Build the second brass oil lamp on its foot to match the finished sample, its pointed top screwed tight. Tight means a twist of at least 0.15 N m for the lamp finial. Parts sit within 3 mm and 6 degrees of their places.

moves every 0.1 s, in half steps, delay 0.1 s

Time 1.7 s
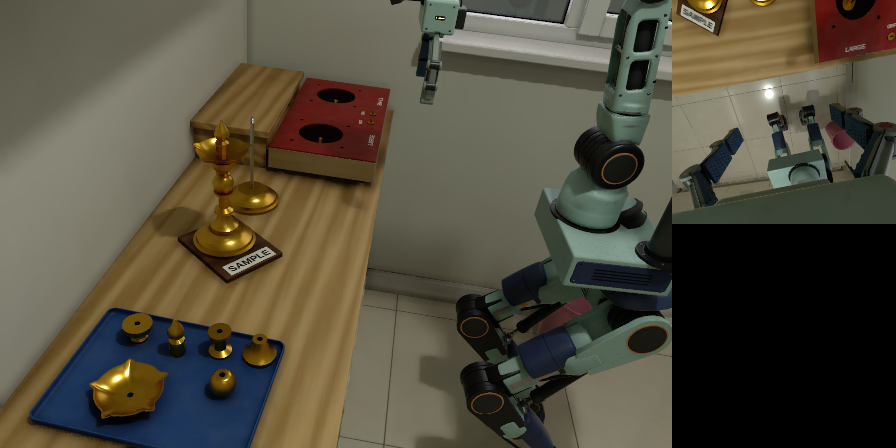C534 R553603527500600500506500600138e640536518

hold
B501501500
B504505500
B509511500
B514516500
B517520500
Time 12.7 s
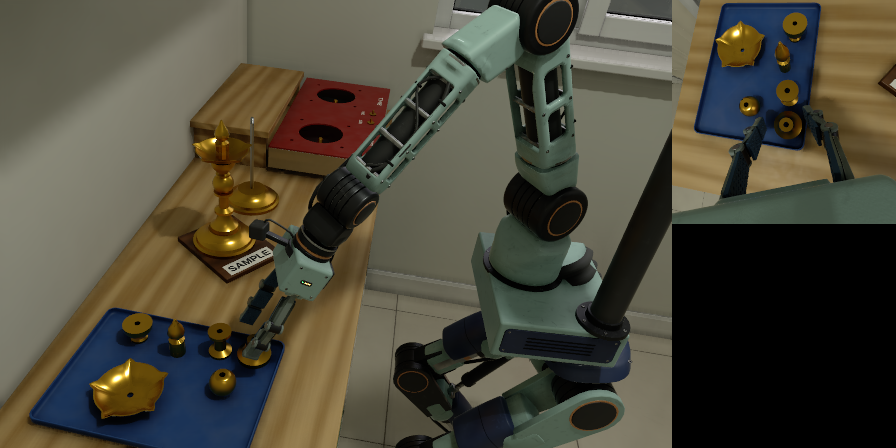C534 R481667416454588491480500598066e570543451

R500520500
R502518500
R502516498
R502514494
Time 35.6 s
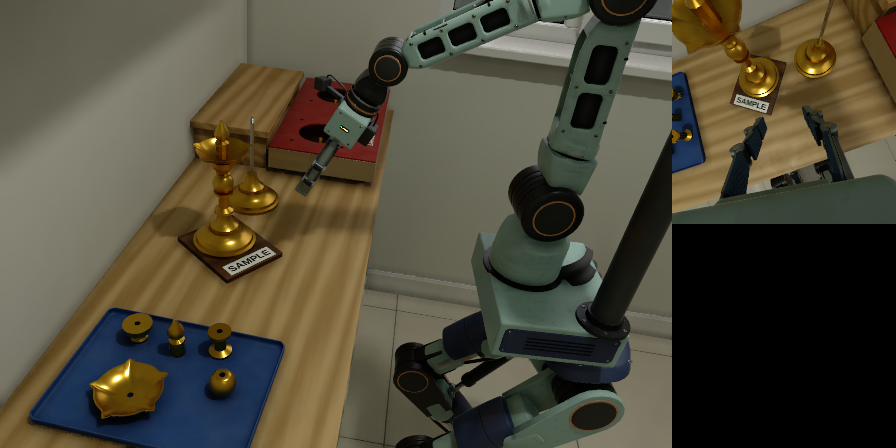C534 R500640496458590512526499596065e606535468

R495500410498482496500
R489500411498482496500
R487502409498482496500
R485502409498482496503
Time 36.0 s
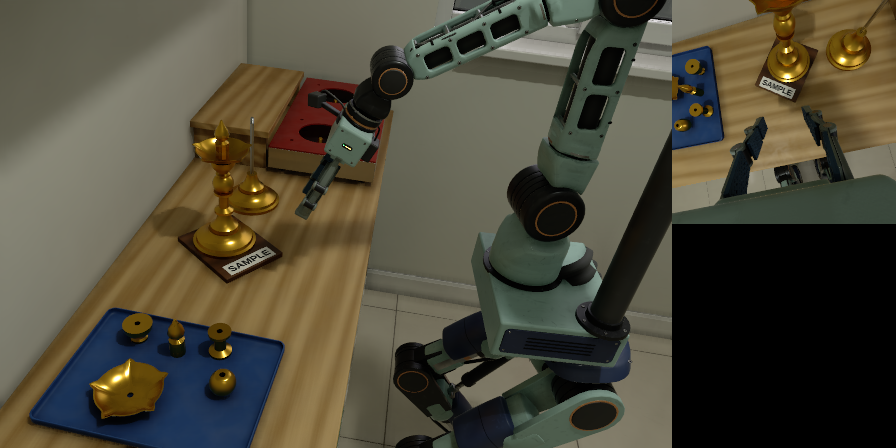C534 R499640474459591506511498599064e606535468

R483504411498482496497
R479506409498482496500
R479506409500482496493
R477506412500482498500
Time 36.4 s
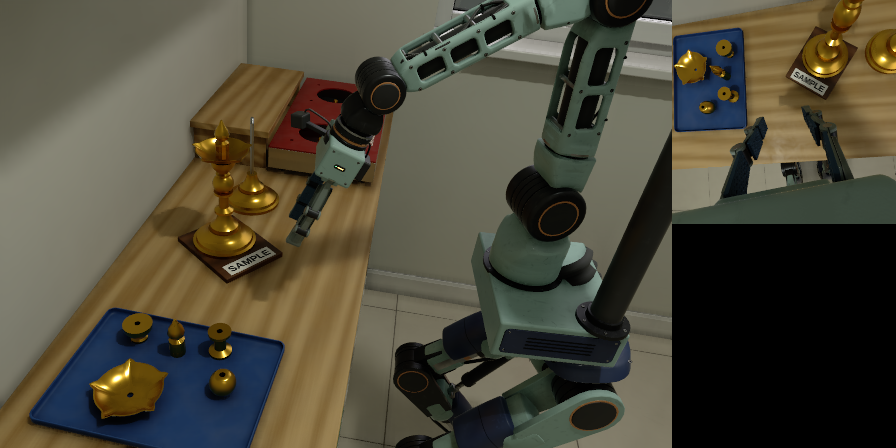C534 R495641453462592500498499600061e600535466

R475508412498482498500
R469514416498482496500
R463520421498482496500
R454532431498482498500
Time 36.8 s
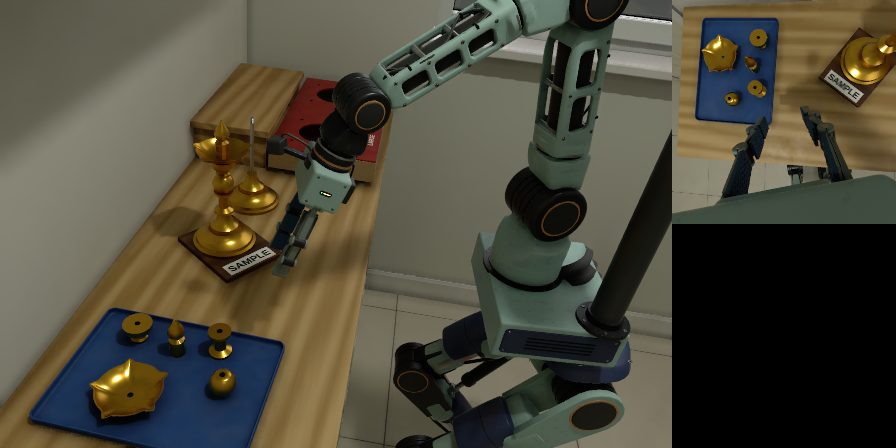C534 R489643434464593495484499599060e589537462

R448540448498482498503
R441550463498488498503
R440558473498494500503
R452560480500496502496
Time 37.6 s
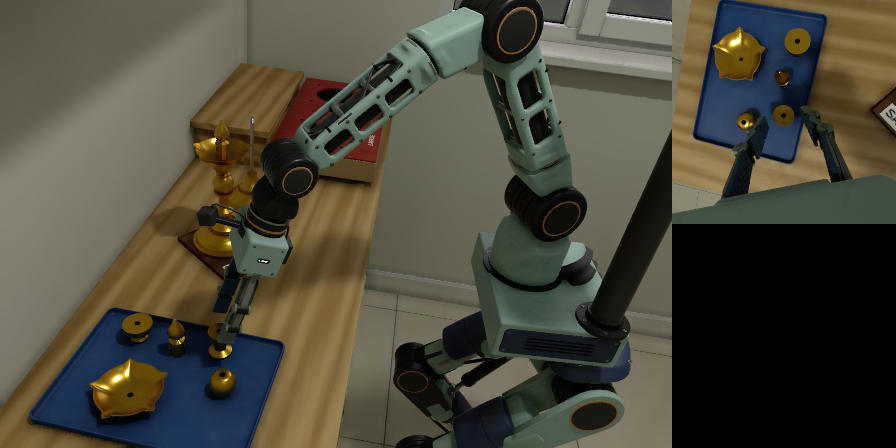C534 R469664418468594490471500596059e559548453

R494522498
R498510500
R500504500
hold
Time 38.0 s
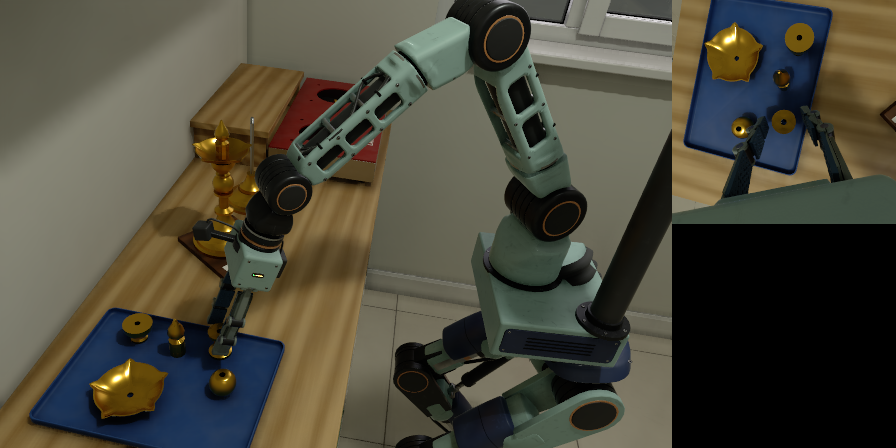C534 R468669418467594490471500596059e556550451

hold
R500500500500500500460
R500500500498500500460
R500500500500500500460
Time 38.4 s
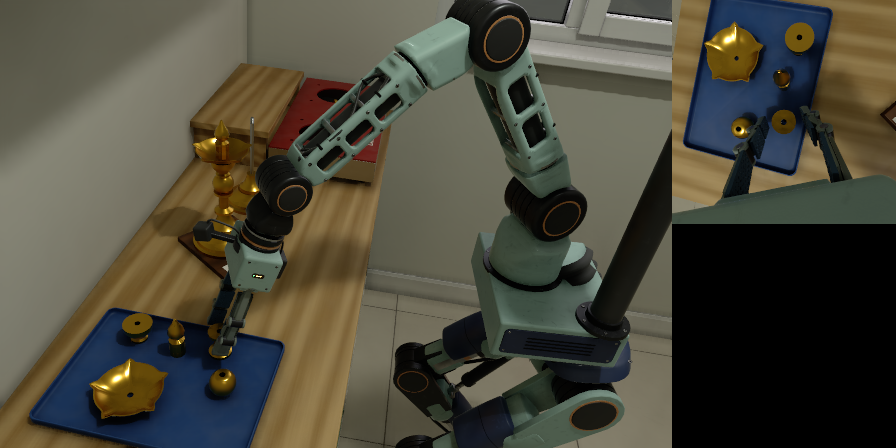C534 R468669418467594490471500596054e556550451

R500500500500500500460
R500500500500500500464
hold
hold
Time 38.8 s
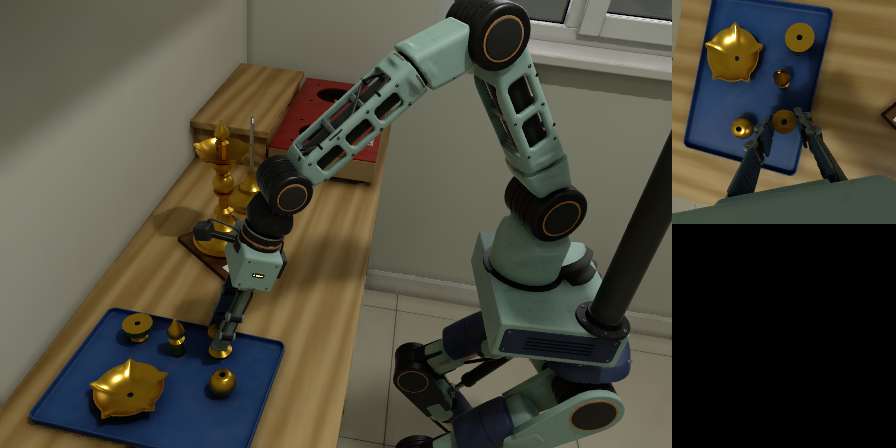C534 R468669418467594490471500596036e556550452

hold
R500490500
R502480500
R502466500
R504456500
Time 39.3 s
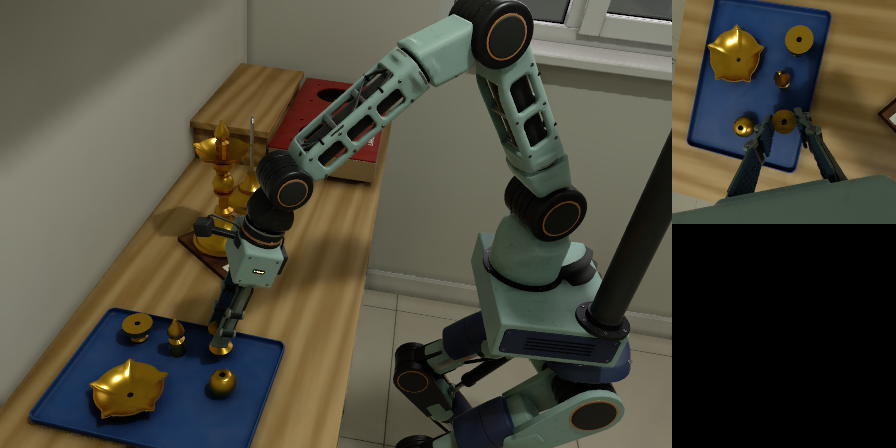C534 R468668418467594490471500596036e557550452

R506446505
R509440515500502500500
R514434529500506500500
R520434543500510500500
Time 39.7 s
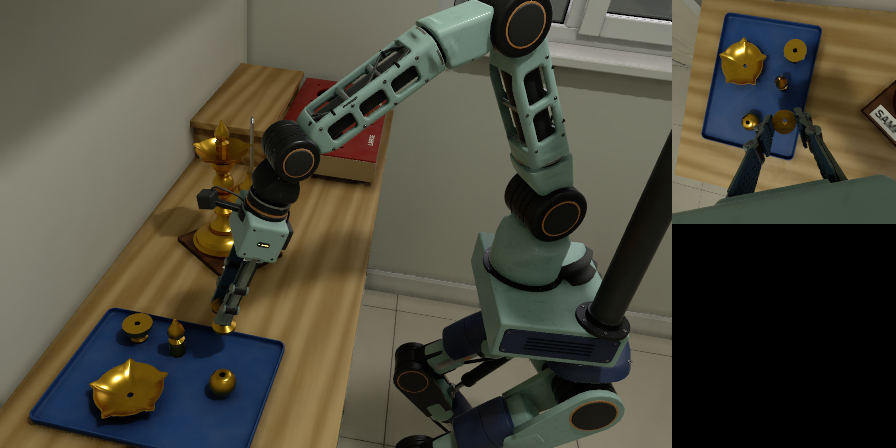C534 R469657419467594490472500596036e563546454

R524442554500512500500
R527450562500514500500
R527456566500514498500
R530456568500514498500
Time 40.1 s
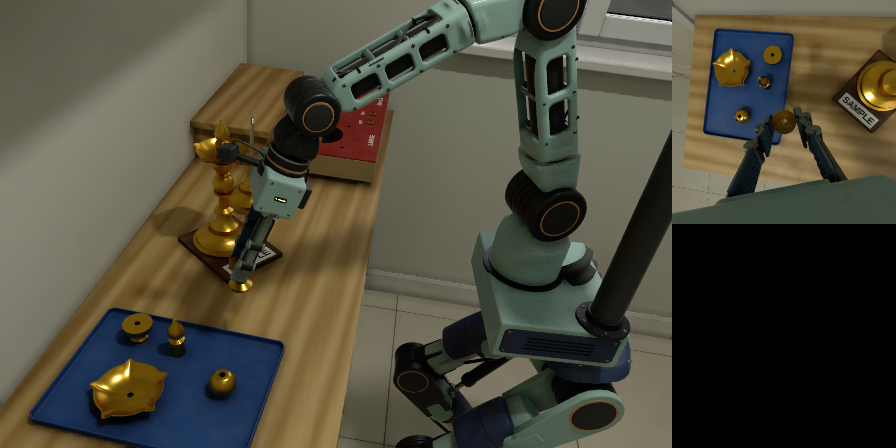C534 R475642433466594493482501598036e575540459

R530456568502516500500
R530456570502516500500
R530458568500514498500
R529458566500514500500
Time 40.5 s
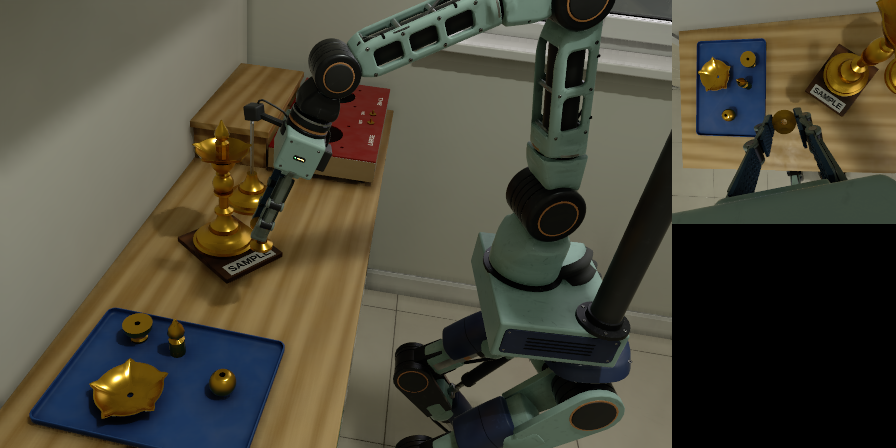C534 R481634446466594497492500600036e586537463

R530460568502516500500
R530460572502516500500
R524460572500514498500
R522458572500514498500
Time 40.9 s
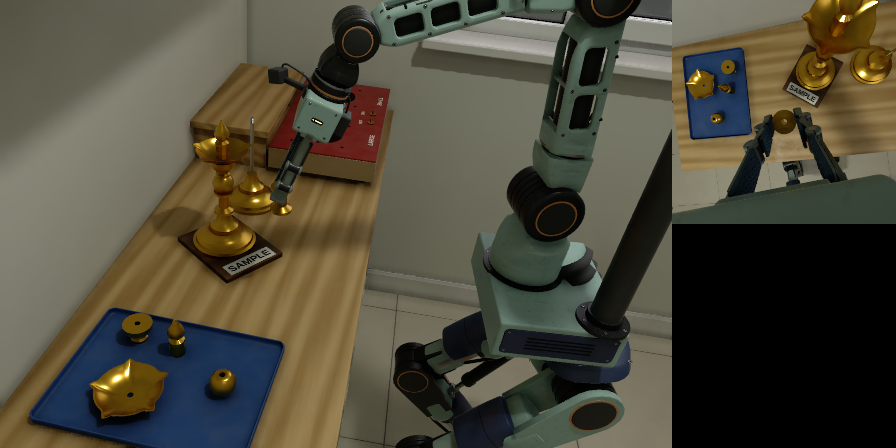C534 R489624463466594501504500600036e597536466

R516458573500514500500
R512462573500514500500
R510464577502516500500
R508466580502516500500
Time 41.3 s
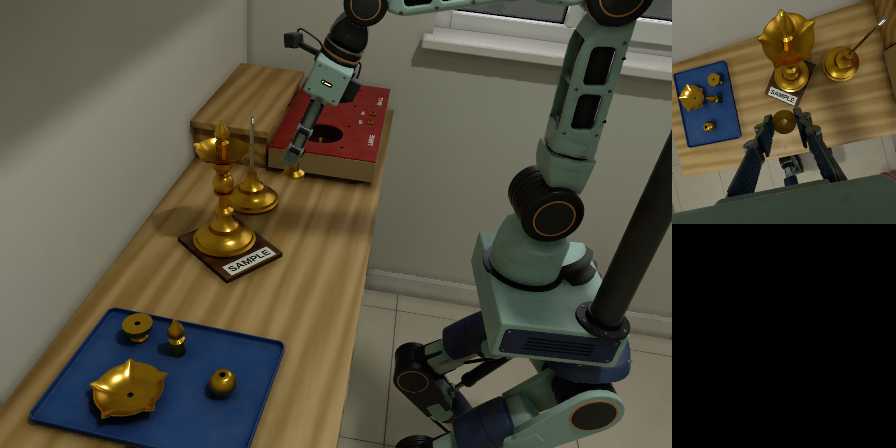C534 R492616477466594503514501599036e602535467

R500470578500514500500
R492476579500514500500
R481482582502516500500
R472488580502516500500
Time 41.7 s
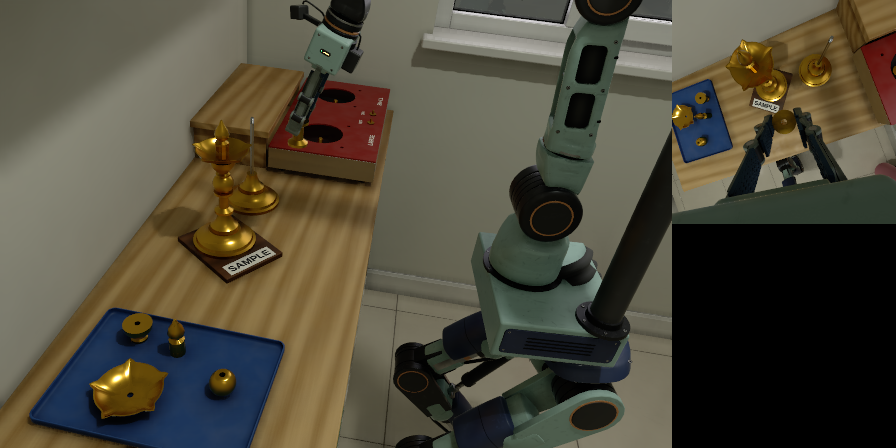C534 R492610495467594507525501597036e600535468

R464494579502514500500
R458496576502514502500
R454500570502516502500
R451506564500514502500
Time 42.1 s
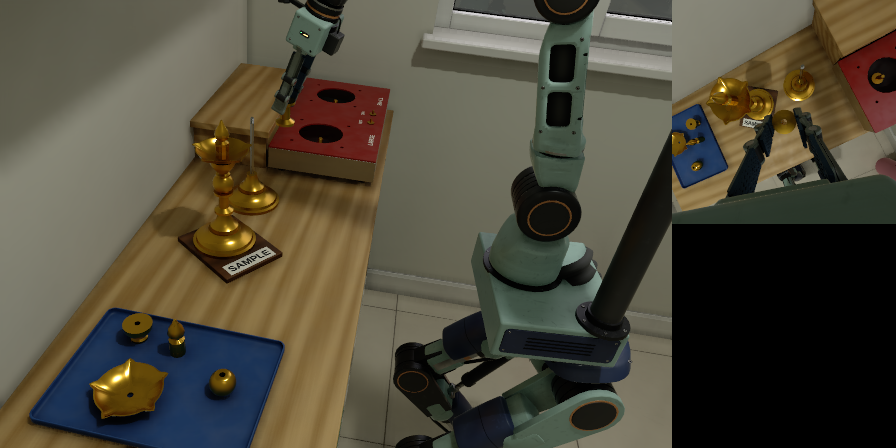C534 R485608513469594512536500593036e588537471

R447508565500514502500
R449508562500512502500
R452508556
R458508550502502502500
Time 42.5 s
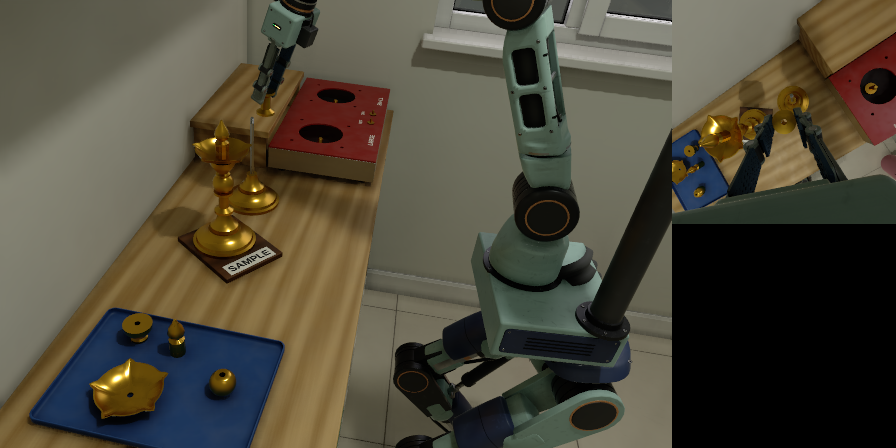C534 R473610529470594514546501589036e572542475

R467516539
R480524528
R491524515
R496520504
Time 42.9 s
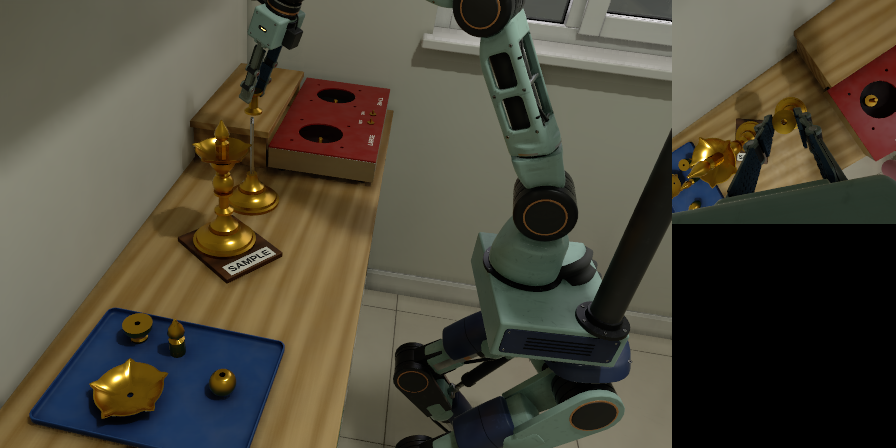C534 R466614536470594515546500589036e563546480

hold
R500502500
hold
hold
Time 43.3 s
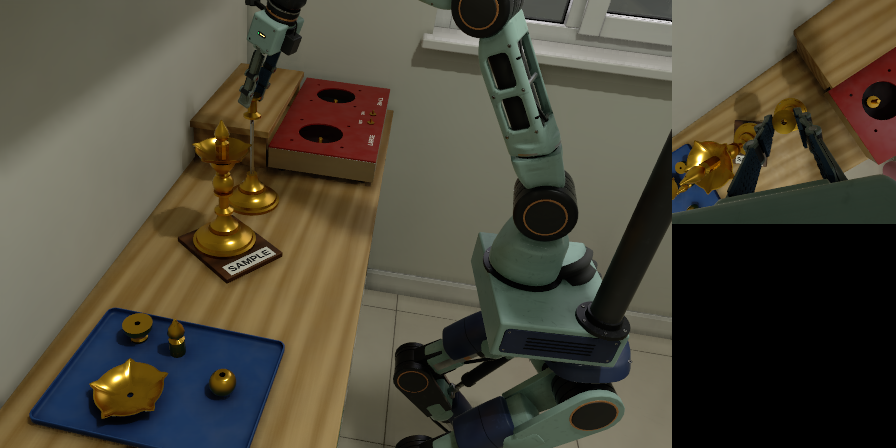C534 R466617537470594515546500589036e562547480

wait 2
R500500502
R500500504
hold
R500500502
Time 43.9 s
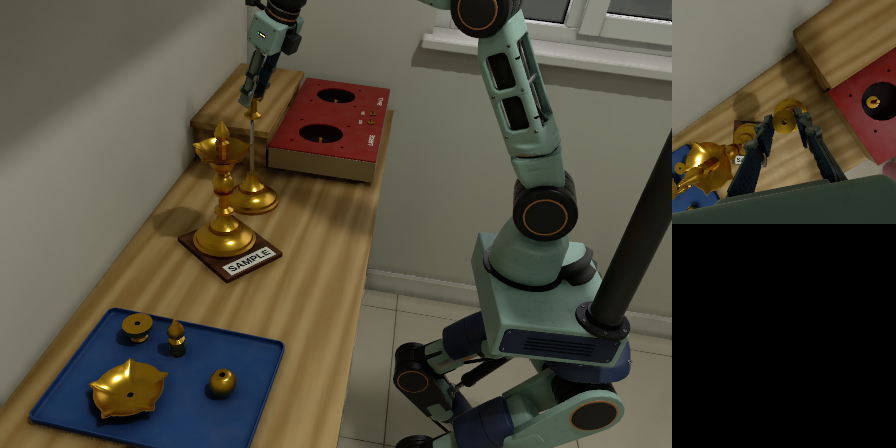C534 R466617537470594515546500589036e562547481

R500502500
R500504500
R500504500
R500504500
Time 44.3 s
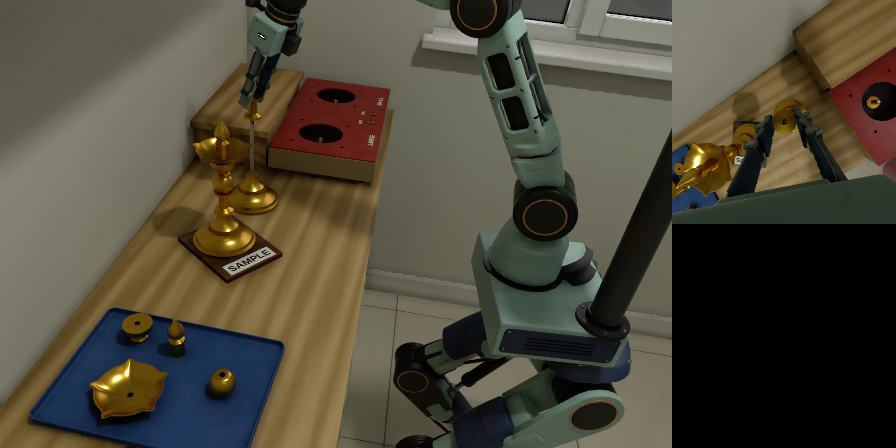C534 R466618537470594515546500589036e562547481

R502504500
R502504500
R500502500
R500506500
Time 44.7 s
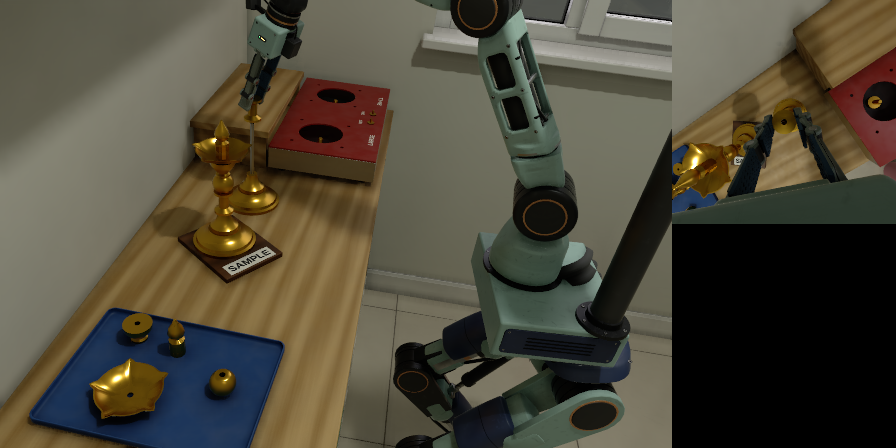C534 R466619537469594515546501589036e562547481

R500508500
R500510500
R502510500
R502510500
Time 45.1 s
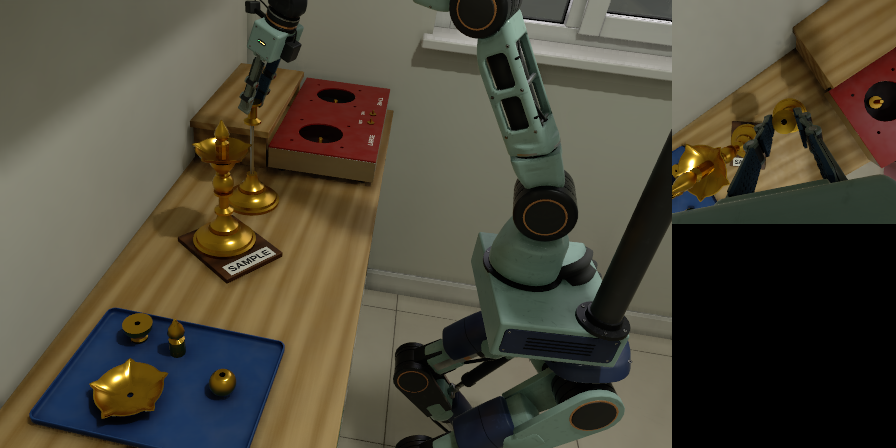C534 R466620537470594515546500589036e562547481

R500508500
R500510500
R500510500
R502510498
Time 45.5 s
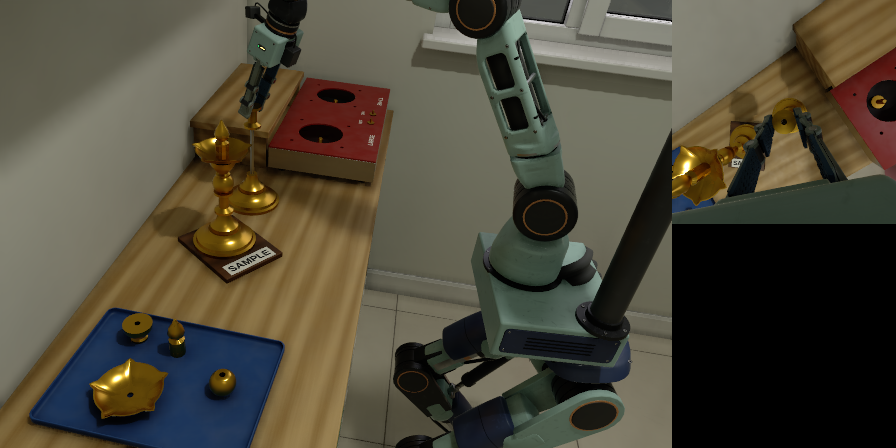C534 R466623537469594515546500589036e562547481

R502510498
hold
R500500500
hold
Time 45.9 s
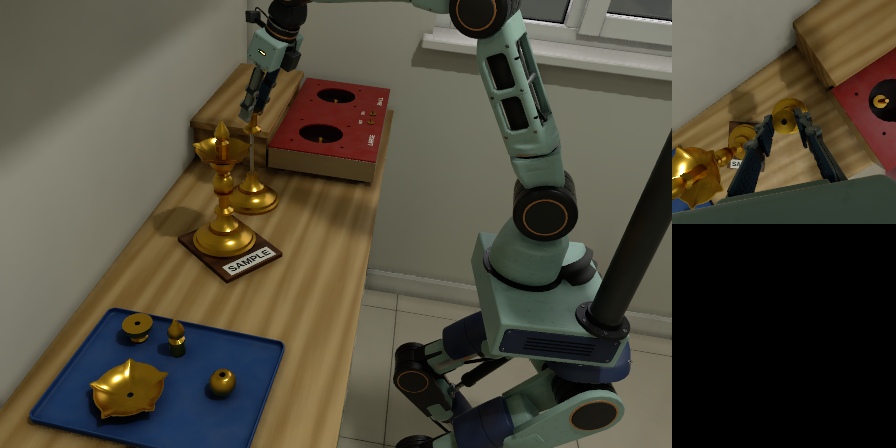C534 R466625537469594515546500589036e562547481

hold
R500504500
R500510500
R500518500
R502524500
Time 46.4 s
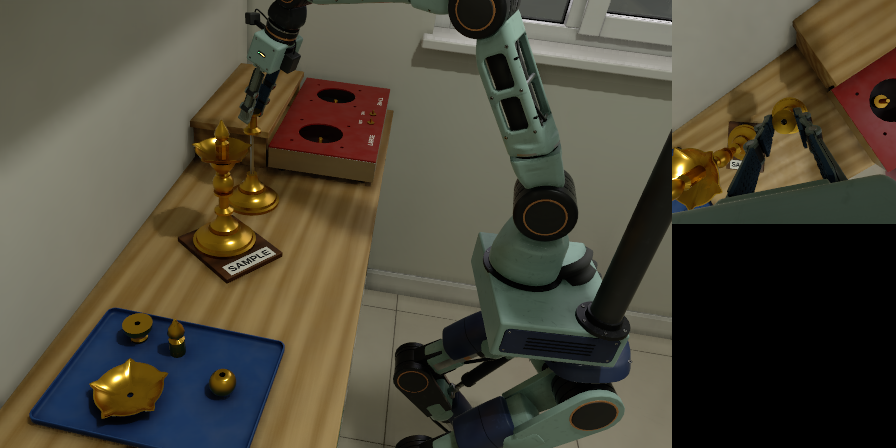C534 R466626537470594515546500589036e561547481

R500530500
R500532498
R500536498
R502538498
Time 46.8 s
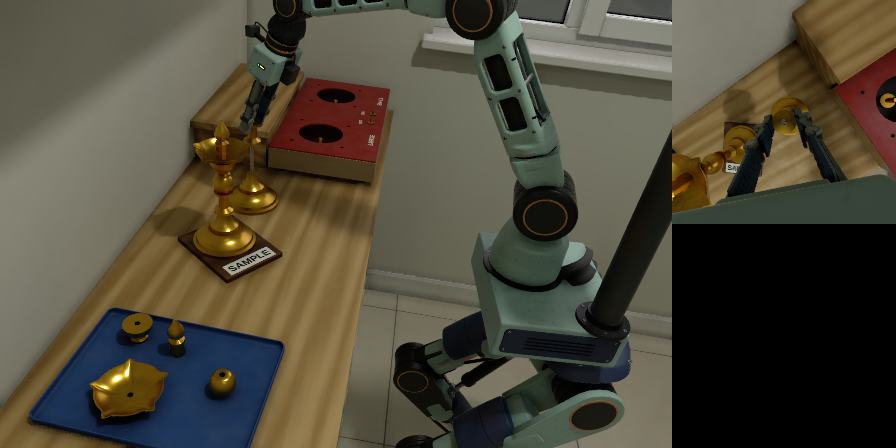C534 R466633537470594515546500589036e560548481

R500538500
R500536500
R500536500
R500534500e486508497
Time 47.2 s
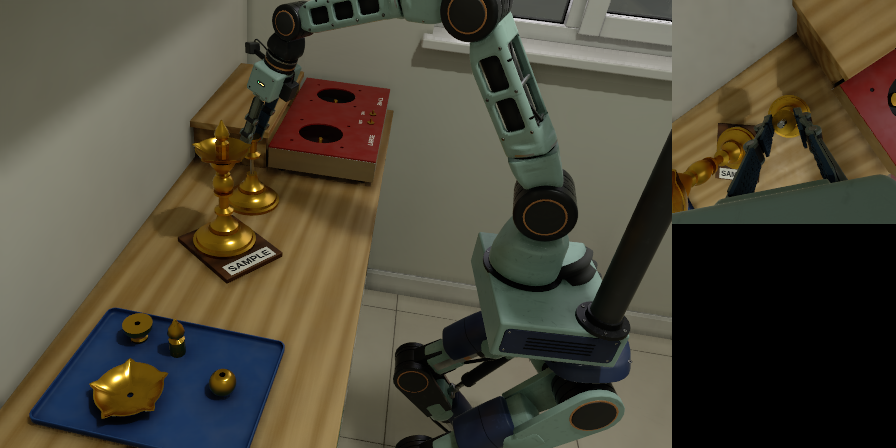C534 R466642537470594515546500589036e558549482

R500530502
R502524502
R502518500
R500512500
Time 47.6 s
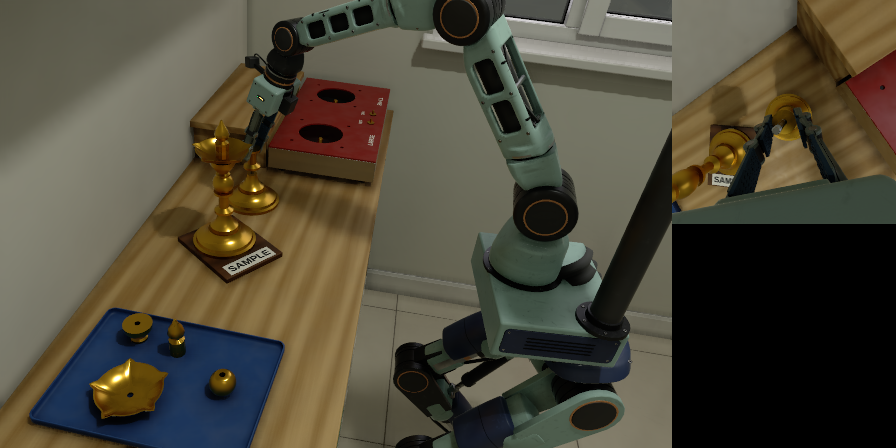C534 R466648537470594515546500589036e556550482

hold
R500500500
hold
hold
hold
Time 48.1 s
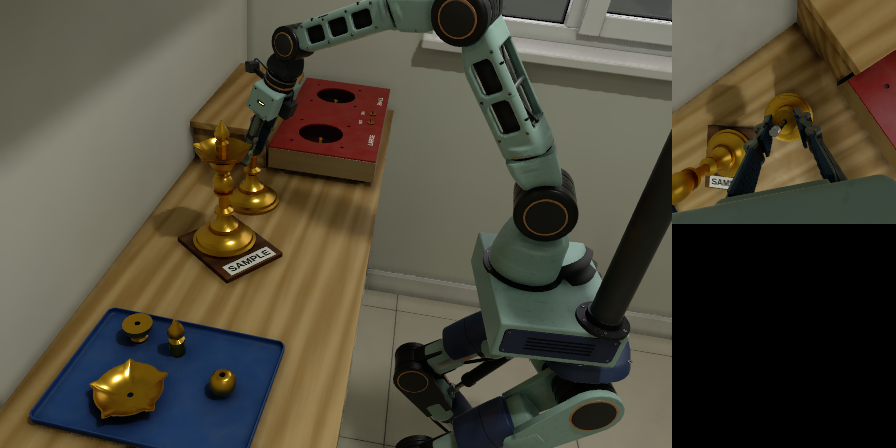C534 R466651537470594515546500589036e556551482

R500500500
R500502500
R502504500
R502504500
R500504500
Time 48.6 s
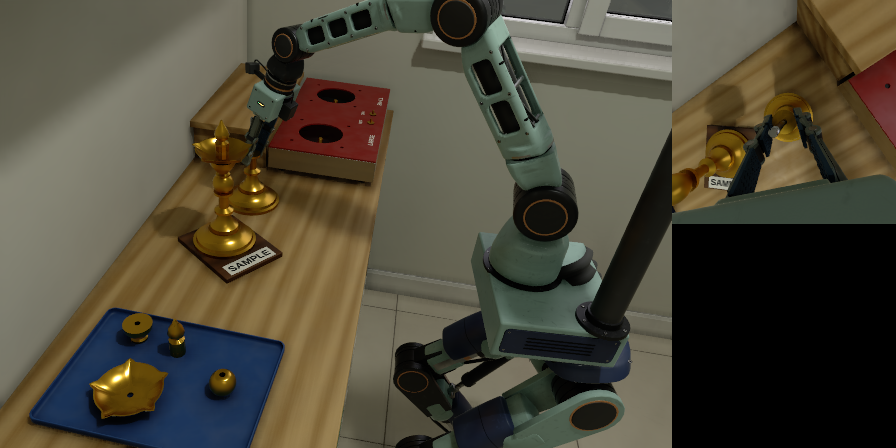C534 R466651537470594515546500589036e555551482

R500504500
R500504500
R502504500
R500506500
R500500500
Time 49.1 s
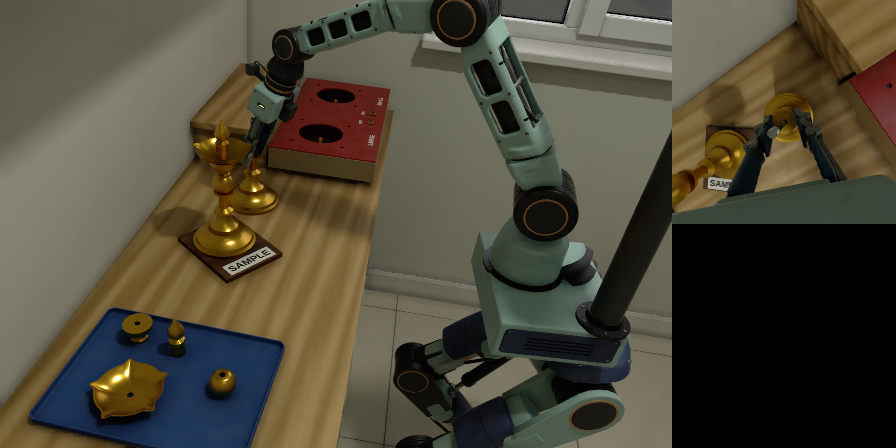C534 R466652537469594515546500589036e555551482

hold
hold
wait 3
R500500500500500500522
hold
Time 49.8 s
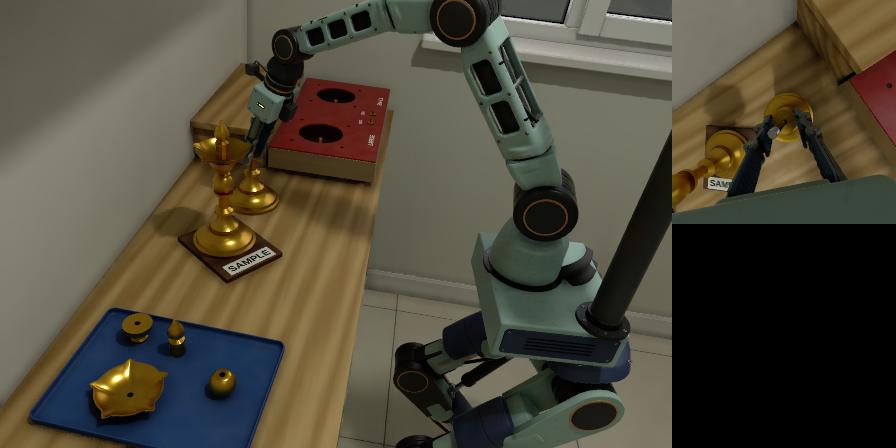C534 R466652537469594515546500589036e555551482

hold
hold
hold
hold
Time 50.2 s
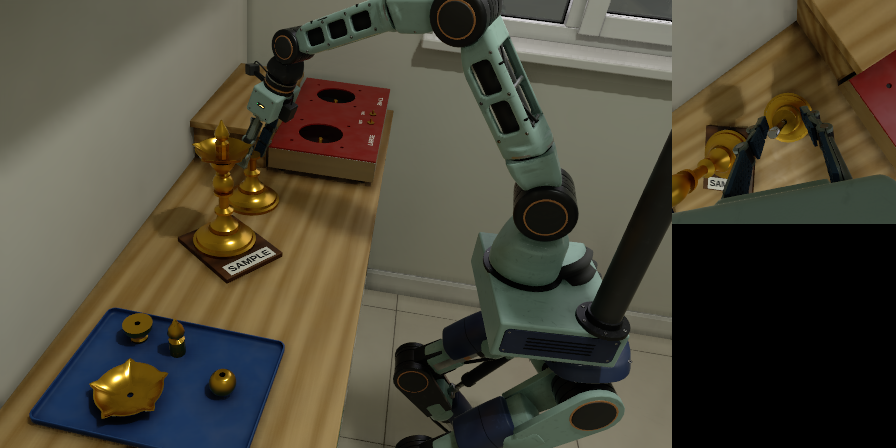C534 R466652537469594515546500589058e555551482

R502500498
R508492495
R515484493
R525474488
R533470485
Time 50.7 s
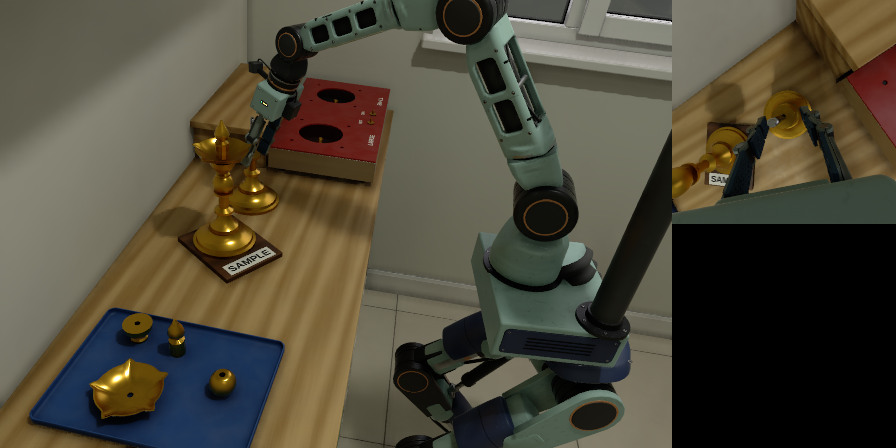C534 R468650537469594516546500589058e557550481

R535466483
R533466483
R525474486
R515482491
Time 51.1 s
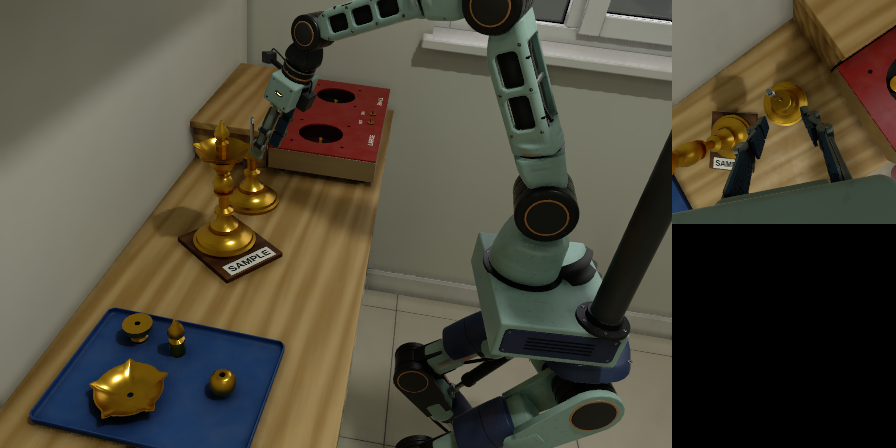C534 R475643533469594516546500589058e566545478

R506490496
hold
hold
hold
